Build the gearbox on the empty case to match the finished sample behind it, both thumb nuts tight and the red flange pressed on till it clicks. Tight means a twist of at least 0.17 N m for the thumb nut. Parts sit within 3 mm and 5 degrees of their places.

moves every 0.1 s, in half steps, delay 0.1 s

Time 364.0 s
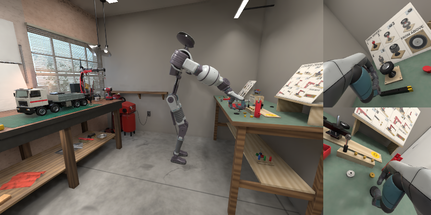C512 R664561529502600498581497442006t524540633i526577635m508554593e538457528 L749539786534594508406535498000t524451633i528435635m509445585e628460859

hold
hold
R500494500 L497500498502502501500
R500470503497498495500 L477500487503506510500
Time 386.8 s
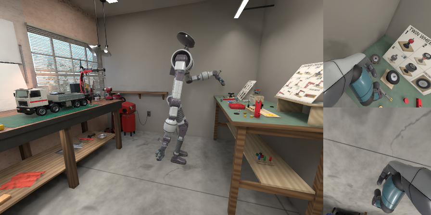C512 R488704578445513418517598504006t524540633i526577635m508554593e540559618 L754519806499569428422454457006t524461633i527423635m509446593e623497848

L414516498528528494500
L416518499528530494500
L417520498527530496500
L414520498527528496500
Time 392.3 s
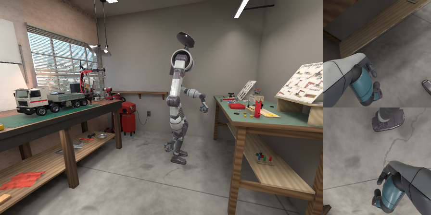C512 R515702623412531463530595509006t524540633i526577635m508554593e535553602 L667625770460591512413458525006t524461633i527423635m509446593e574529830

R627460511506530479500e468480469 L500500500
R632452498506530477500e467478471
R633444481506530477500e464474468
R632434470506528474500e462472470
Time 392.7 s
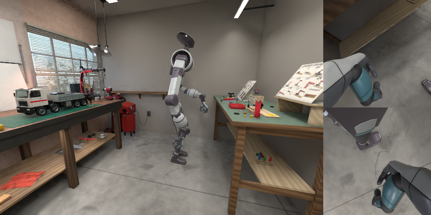C512 R541694626413546484546589505006t524540633i526577635m508554593e528549596 L667625770460591512413458525006t524461633i527423635m509446593e574529830

R625426462503528474500e457472471
R621416454501528473500e456470472
R612408446501526473500e457468473
R608400438500522472500e460466473
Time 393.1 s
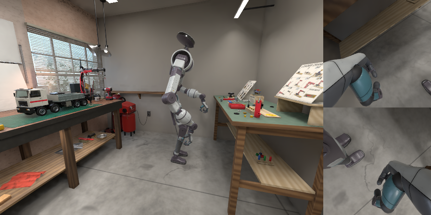C512 R568680619422562502562578497006t524540633i526577635m508554593e520543590 L667625770460591512413458525006t524461633i527423635m509446593e574529830

R601398435498518473500e463468476
R588398435499516476500e465470477
R582396435497514478500e469470478
R574398436496512476500e472470480
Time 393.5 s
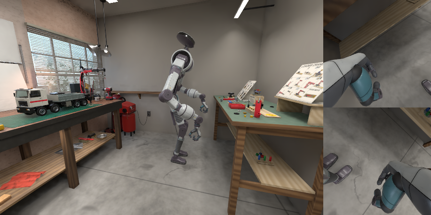C512 R590660606436576512575565486006t524540633i526577635m508554593e512536584 L667625770460591512413458525006t524461633i527423635m509446593e574529830

R563404443496510479500e475472483
R554410451497508482500e480476484
R547418458495506483500e483480486
R537428463496504486500e484482488
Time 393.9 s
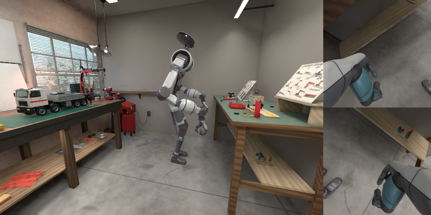C512 R604639593450586514583552479006t524540633i526577635m508554593e507530580 L667625770460591512413458525006t524461633i527423635m509446593e574529830

R528440471496504489500e487484490
R522454479496502492500e492488491
R516468487e494492495
R507482491500500497500e497496498
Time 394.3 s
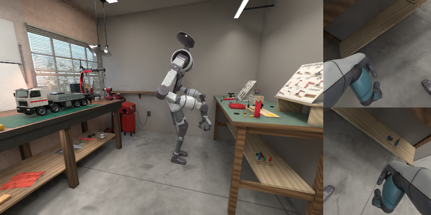C512 R611626587458590512587543475006t524540633i526577635m508554593e504527578 L667625770460591512413458525006t524461633i527423635m509446593e574529830

Re498496499
R499500502
hold
hold
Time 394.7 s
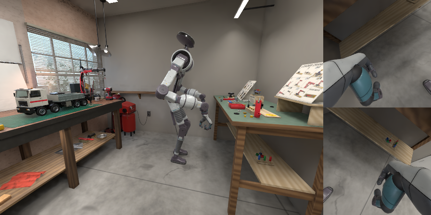C512 R613624585459591512587542475006t524540633i526577635m508554593e504526578 L667625770460591512413458525006t524461633i527423635m509446593e574528830

hold
B500499499
B499496496
B497492493
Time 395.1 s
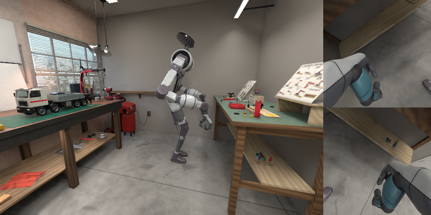C512 R612624585459591512587542475006t524540633i526577635m508554593e504526578 L667625770460591512413458525006t524461633i527423635m509446593e574528830

B496488490
B495485487
B494482483
B493479480
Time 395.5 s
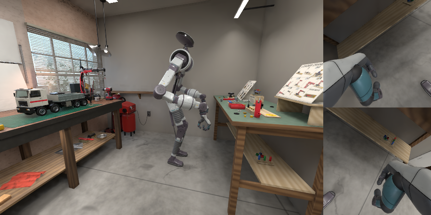C512 R606624580460591513586542472006t524540633i526577635m508554593e498526576 L666625762460591513414458528006t524461633i527423635m509446593e575528826

B492475478
B491473476
B490470474
B489468471
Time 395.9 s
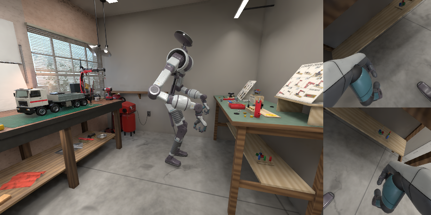C512 R592624568461591516584542467006t524540633i526577635m508554593e485526572 L664625747461591516416458533006t524461633i527423635m509446593e577529817

B489466469
B488464467
B487463466
B486461465
